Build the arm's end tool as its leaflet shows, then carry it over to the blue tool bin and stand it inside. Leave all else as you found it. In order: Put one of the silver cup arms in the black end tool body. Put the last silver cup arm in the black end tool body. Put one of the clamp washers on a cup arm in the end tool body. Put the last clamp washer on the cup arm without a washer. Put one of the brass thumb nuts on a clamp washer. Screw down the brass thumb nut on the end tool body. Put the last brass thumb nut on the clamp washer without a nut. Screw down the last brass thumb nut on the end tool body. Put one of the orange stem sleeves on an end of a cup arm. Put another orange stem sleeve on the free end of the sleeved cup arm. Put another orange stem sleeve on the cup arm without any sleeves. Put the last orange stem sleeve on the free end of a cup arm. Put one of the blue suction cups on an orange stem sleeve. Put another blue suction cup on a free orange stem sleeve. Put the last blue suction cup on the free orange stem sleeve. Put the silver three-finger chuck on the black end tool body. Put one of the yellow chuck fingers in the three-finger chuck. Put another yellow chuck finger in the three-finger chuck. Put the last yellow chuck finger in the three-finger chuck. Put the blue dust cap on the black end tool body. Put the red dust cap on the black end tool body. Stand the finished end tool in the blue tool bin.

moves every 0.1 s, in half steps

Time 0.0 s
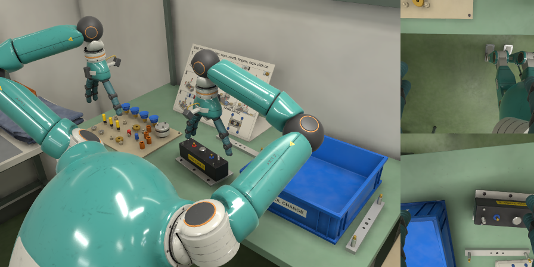C531 R499645479500600500428500569126t500425646i512574647m488574647e553616437 L418630515500600500572500431126t500575645i512426647m488426647e352590486

hold
hold
L503500503499498498500
L505500511498496494500e499508513
L509500516496492493500e498516523
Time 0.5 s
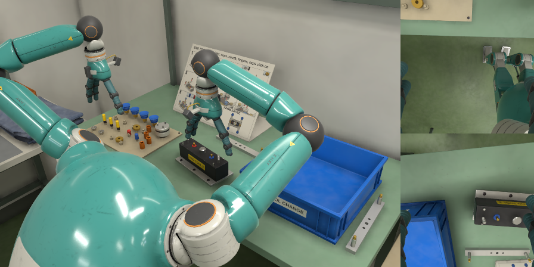C531 R499645479500600500428500569126t500425646i512574647m488574647e553615437 L419630516503600499574497432126t500575645i512426647m488426647e352591487

L513500524495488491500e498520532
L517502531493486488500e498524540
L520502536490482486500e500528546
L525504541488480485500e506532552
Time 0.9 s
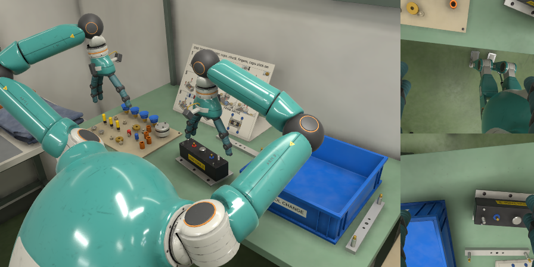C531 R499645479500600500428500569126t500425646i512574647m488574647e553615437 L423630523512599493581486442126t500575645i512426647m488426647e352596496

L531508546488478485500e510536560
L538510550484476486500e515540564
L545514552482474488500e527542569
L552518554479472491500e534544572
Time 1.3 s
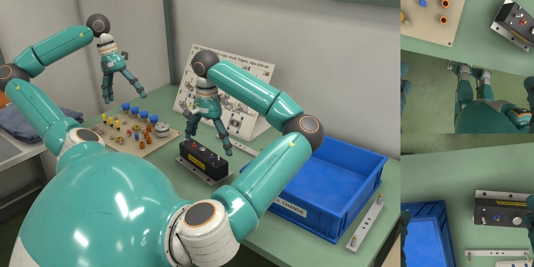C531 R499645479500600500428500569126t500425646i512574647m488574647e553616437 L433633534525596484588471461126t500575645i512426647m488426647e356604510

L560522554477470492500e542542572
L570526552476470496500
L581530547477470500500
L588534543478470504500e575532565
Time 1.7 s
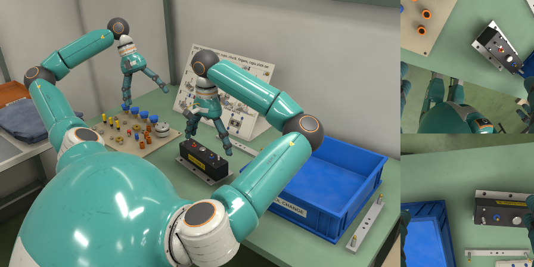C531 R499645479500600500428500569126t500425646i512574647m488574647e553616437 L446638544531592475592465485126t500575645i512426647m488426647e368613526

L595536537477470508500e584528560
L602534526481470513500e595520553
L607538519484470517500e599514544
L609534512489472520500e604506534
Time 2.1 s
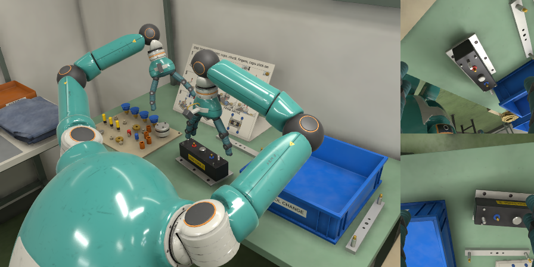C531 R499645479500600500428500569126t500425646i512574647m488574647e553616437 L468645550529590467596473511126t500575645i512426647m488426647e388618538

L607534504491472521500e611502526
L607532496496472522500e607496515
L603528489500472523500e609490506
L596522487506472523500e602484495
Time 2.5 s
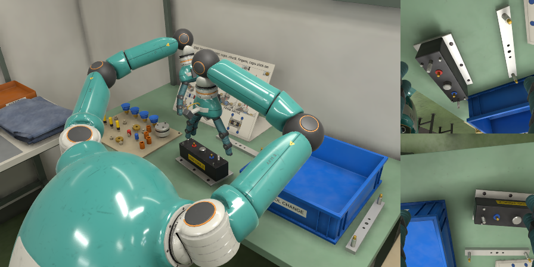C531 R499645479500600500428500569126t500425646i512574647m488574647e553615437 L494653549518593469594493534126t500575645i512426647m488426647e413617542

L588522482510474522500e596486489
L582514482511474520500e592480481
L576512482513476519500e586482475
L568506482517478516500e579476471
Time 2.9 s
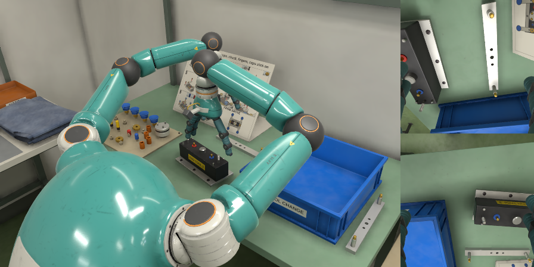C531 R499645479500600500428500569126t500425646i512574647m488574647e553615437 L511656546508598480586504551126t500575645i512426647m488426647e434614538

L559506482518480514500e568480469
L552500484517480510500e558482470
L544498486517482508500e550486472
L536496488516486506500e538484473
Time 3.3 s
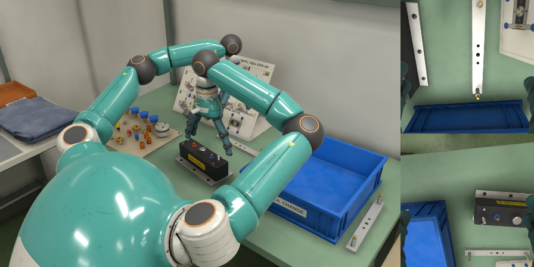C531 R499645479500600500428500569126t500425646i512574647m488574647e553615437 L521657543502600491578503562126t500575645i512426647m488426647e447610532

L528496490514490505500
L521498492509492504500
L514496496506494500500
L508498498504496501500
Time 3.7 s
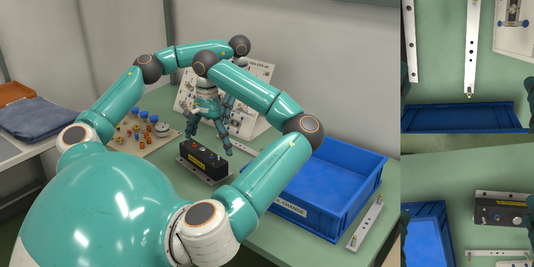C531 R499645479500600500428500569126t500425646i512574647m488574647e553616437 L526656542500600500573500568126t500575645i512426647m488426647e453608528

hold
L500500500500500500500
hold
hold
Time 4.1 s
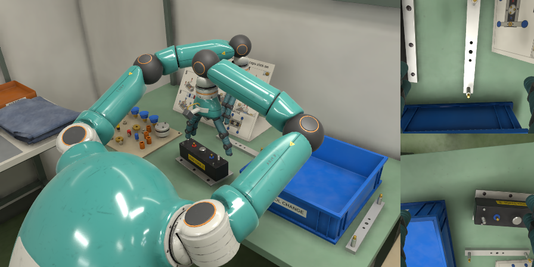C531 R499645479500600500428500569126t500425646i512574647m488574647e553616437 L526656542500600500573500568126t500575645i512426647m488426647e453608527

R513502488e514492482 L501518498t500494500i500506500m500506500
R528502474e526476460 L501538496t500488500i500512500m500512500
R546500455e542464431 L497562497t500489500i500512500m500512500
R560498438e549454404 L494578500t500491500i500511500m500511500
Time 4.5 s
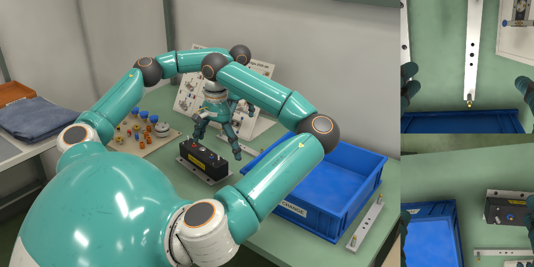C531 R506645472500600500428500569126t500425646i512574647m488574647e559611429 L526666541500600500573500568108t500563646i512439647m488439647e452611529

R571498425e549454383 L494574502t500493500i500511500m500511500
R576498420e547478382 L498558501499500498500t500494500i500511500m500511500
R578502419e543506389 L502536499t500494500i500511500m500511500
R581506422e537520391 L502518501t500493500i500511500m500511500
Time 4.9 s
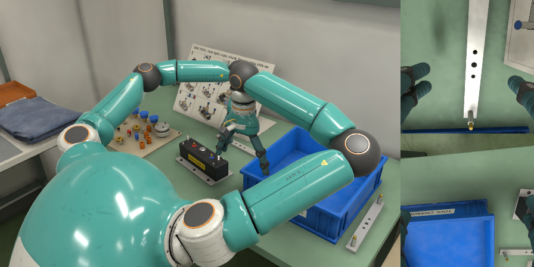C531 R523646455500600501428499569126t500425646i512574647m488574647e570606403 L525677541501600500573500568086t500555646i512452647m488452647e451616532

R584504419e529520383 L502506501t500493500i500511500m500511500
R587504415e516518376 Lt500492500i500511500m500511500
R589504414 Lt500491500i500511500m500511500
R589506416 Lt500491500i500505500m500505500
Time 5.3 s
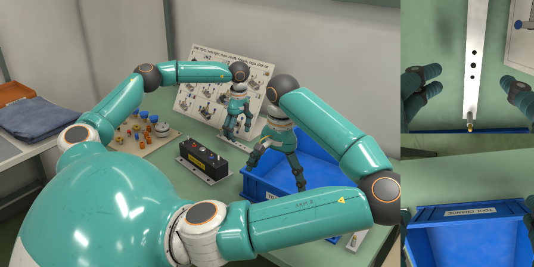C531 R542647436500600501428499569126t500425646i512574647m488574647e574611376 L526677541501600500573500568063t500545646i512465647m488465647e451617532

R587504417 Lt500491500i500504500m500504500
R585502415 Lt500490500
R584500413 Lt500497499i500505499m500505499
R581498416 Lt500487497i500513497m500513497
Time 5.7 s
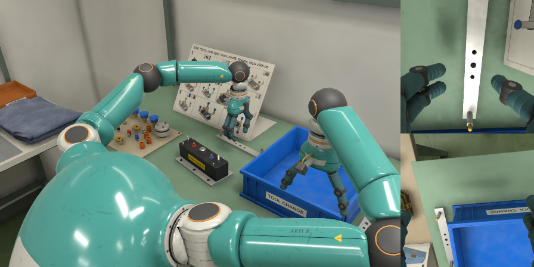C531 R561647418500600500428499569126t500425646i512574647m488574647e567613349 L526677541501600500573500568050t500536646i512469646m488469646e451617532

R567498432 Lt500496499i500503499m500503499
R552500453 Lt500499501i500496501m500496501
R536500472 Lt500503501
R523500484 Li500496501m500496501
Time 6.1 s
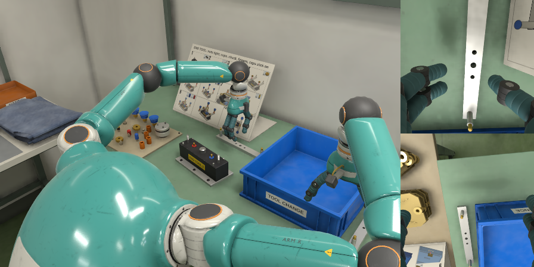C531 R571647408500600500428500569126t500425646i512574647m488574647e560612338 L526677541501600500573500568047t500533645i512469647m488469647e451617532

R511502493
hold
hold
hold
L502508499
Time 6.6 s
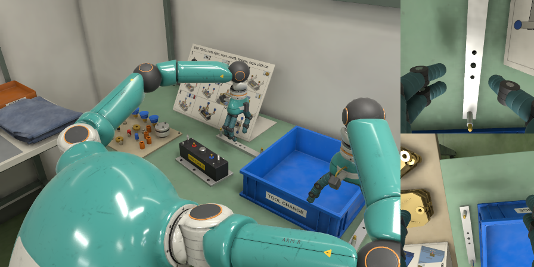C531 R572647408500600500428500569126t500425646i512574647m488574647e560612338 L526677541501600500573500568048t500533645i512468647m488468647e451617532

L504520501
L504536501
L504544501501500502500
L502542501
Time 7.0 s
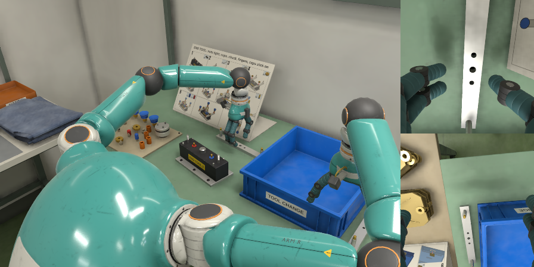C531 R572647408500600500428500569126t500425646i512574647m488574647e560612338 L526684542500600500573500568048t500533645i512468647m488468647e453620532

L501536502
L500524500
L500516500
hold
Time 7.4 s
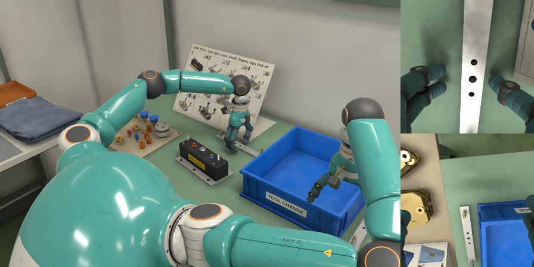C531 R572647408500600500428500569126t500425646i512574647m488574647e560612338 L527690542500600500573500568048t500533645i512468647m488468647e453623532

L500502500
L500500500
hold
Lt500496500i500504500m500504500
Lt500495500i500505500m500505500
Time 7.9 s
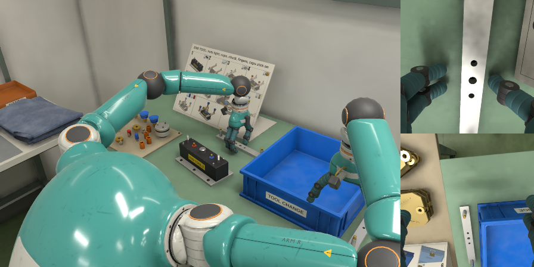C531 R572647408500600500428500569126t500425646i512574647m488574647e560612338 L527690542500600500573500568044t500531645i512470647m488470647e453623532

Lt500495500i500505500m500505500
Lt500495500i500505500m500505500
Lt500495500i500505500m500505500
Lt500498500i500505500m500505500
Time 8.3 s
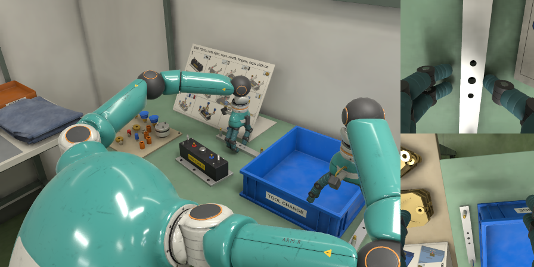C531 R572647408500600500428500569126t500425646i512574647m488574647e560612338 L527690542500600500573500568033t500526646i512476647m488476647e453623532

Lt500501500i500505500m500505500
Li500505500m500505500
Li500505500m500505500
Li500505500m500505500
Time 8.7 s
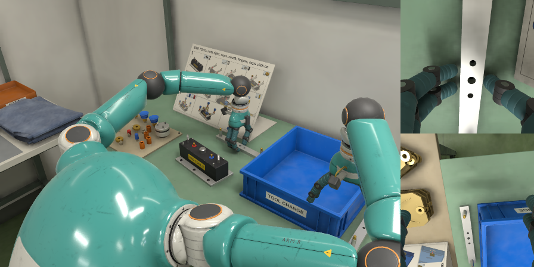C531 R572647408500600500428500569126t500425646i512574647m488574647e560612338 L526690542500600500573500568028t500527646i512482647m488482647e453623532

Li500505500m500505500
Li500505500m500505500
Li500505500m500505500
Lt500499500i500501500m500501500
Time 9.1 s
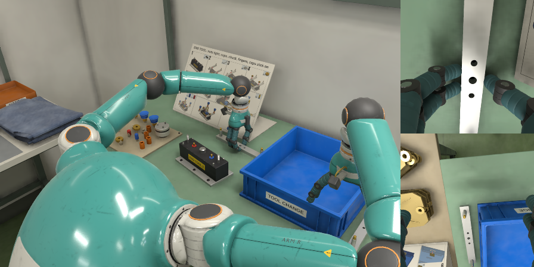C531 R572647408500600500428500569126t500425646i512574647m488574647e560612338 L526690542500600500573500568024t500528646i512486647m488486647e453623532

Lt500487496i500509496m500509496
Lt500474490i500517491m500517491
Lt500467485i500524488m500524488
Lt500469485
Lt500469485
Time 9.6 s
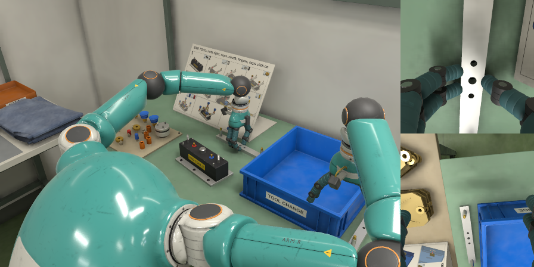C531 R572647408500600500428500569126t500425646i512574647m488574647e560612338 L527690542500600500573500568019t500524645i512488646m488488646e453623532

Lt500469486
hold
L500496500
L500490500
L500476500
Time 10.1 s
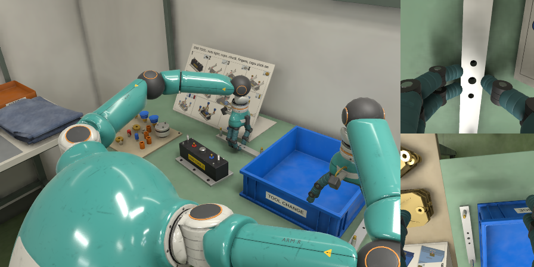C531 R572647408500600500428500569126t500425646i512574647m488574647e560612338 L527690542500600500573500568019t500524645i512488646m488488646e453623532

L500458500
L496434501500496500500
L490416501500490500500
L476418496500466500500e473450499
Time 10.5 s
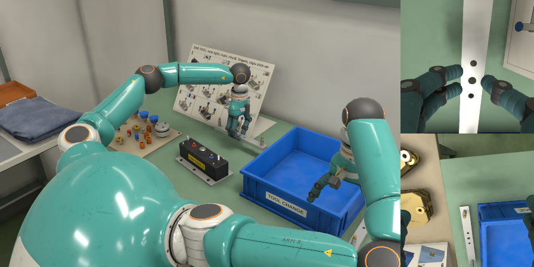C531 R572647408500600500428500569126t500425646i512574647m488574647e560612338 L526677542500600500571500571019t500524645i512488646m488488646e452617532

L460434488500442500500e454450506
L441456481500432500500
L428472478500432500500
L422486480500430500500t500487494i500513494m500513494
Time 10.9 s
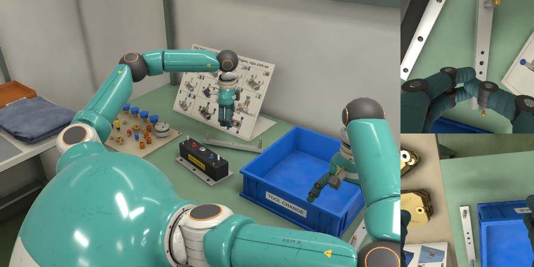C531 R572647408500600500428500569126t500425646i512574647m488574647e560612338 L514666538500600501531499595000t500505638i512501640m488501640e439607534

L504500501500502500500t500511508i500492506m500492506
Lt500509508i500494506m500494506
Lt500506505i500496504m500496504
L501500502500502500500t500499502
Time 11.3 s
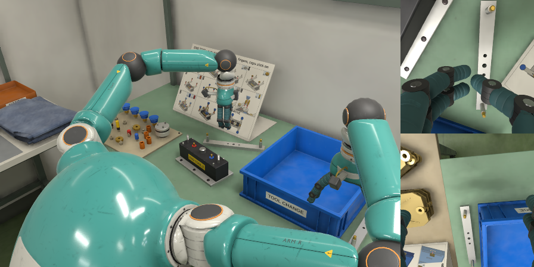C531 R572647408500600500428500569126t500425646i512574647m488574647e560612338 L515666538500600501532499595000t500513645i512496646m488496646e439608534

Lt500496500
L500502500t500499500i500495500m500495500
L505510503t500509500i500486500m500486500
L505520505t500518500i500478500m500478500
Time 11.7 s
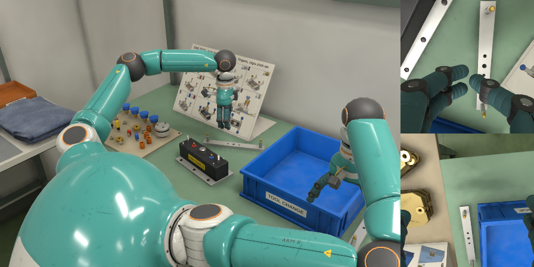C531 R572647408500600500428500569126t500425646i512574647m488574647e560612338 L514667539500600501532499595005t500513645i512491646m488491646e439608535

L509536512500498500500t500518500i500479500m500479500
L520552520500496500500t500512500
L527566524500496500500
L530576527500494500500
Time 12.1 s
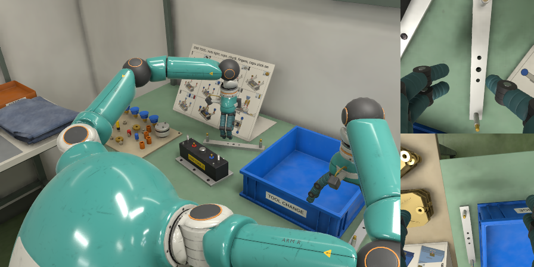C531 R572647408500600500428500569126t500425646i512574647m488574647e560612338 L518677542500600500530500595042t500530646i512471646m488471646e444614535

L520572521
L509556510500498500500
L503536503500498500500
L502522501
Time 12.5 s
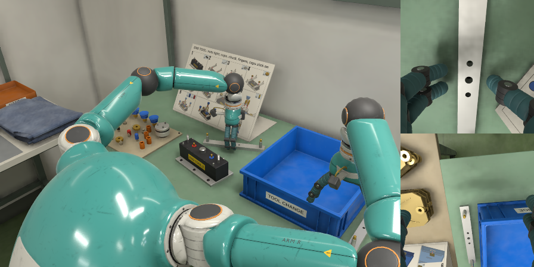C531 R572647408500600500428500569126t500425646i512574647m488574647e560612338 L521690545500600500528500596044t500531646i512470646m488470646e448621535

L501512502
hold
hold
Lt500495500i500504500m500504500
hold
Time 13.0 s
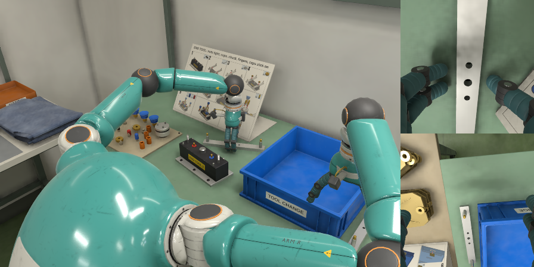C531 R572647408500600500428500569126t500425646i512574647m488574647e560612338 L521691546500600500527500596042t500530645i512470646m488470646e448622535

Lt500495500i500504500m500504500
Lt500495500i500504500m500504500
Lt500495500i500504500m500504500
Lt500495500i500504500m500504500
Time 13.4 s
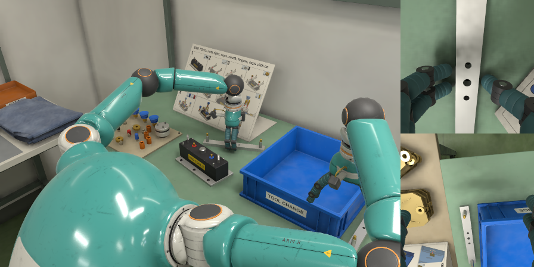C531 R572647408500600500428500569126t500425646i512574647m488574647e560612338 L521691546500600500527500596031t500524645i512476646m488475646e448622535

Lt500495500i500504500m500504500
L498498499t500495500i500504500m500504500
L498488499t500495500i500504500m500504500
L499472498t500501500i500504501m500504501
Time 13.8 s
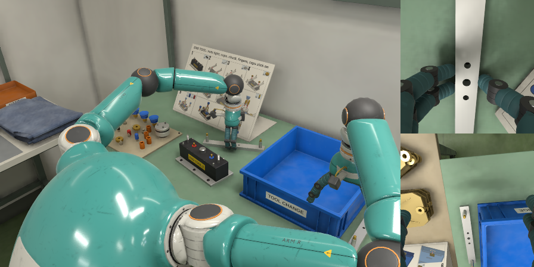C531 R572647408500600500428500569126t500425646i512574647m488574647e560612338 L521690546500600500527500596024t500520646i512479646m488479646e448621535

L501452498t500492497i500505499m500505499e498472494
L501428498t500486495i500509497m500509497e501460489
L494410493500498500500t500486495i500509497m500509497
L472406487500494500500t500501502i500503501m500502501
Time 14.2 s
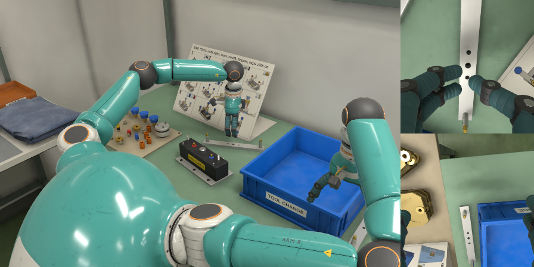C531 R572647408500600500428500569126t500425646i512574647m488574647e560612338 L521675545500600500527500596003t500508642i512488644m488488644e447614533

L447414481500484500500t500503504i500500502m500500502
L426446478500460500500t500502504i500501502m500501502
L416476473498440501500t500498501i500503501m500503501
L416490471498434501500t500495500i500505500m500504500
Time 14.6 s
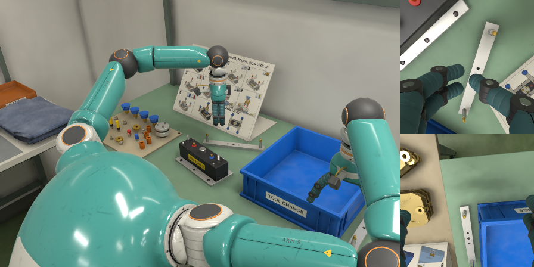C531 R572647408500600500428500569126t500425646i512574647m488574647e560612338 L506663540501600500500500600004t500510646i512489647m488489647e431605536

L416492471498434501500t500495500i500505500m500505500
L416494473498434501500i500505500m500505500
L421494476499440502500t500495498i500504499m500504499e425484497
L436494478499454502500t500483491i500514494m500513494
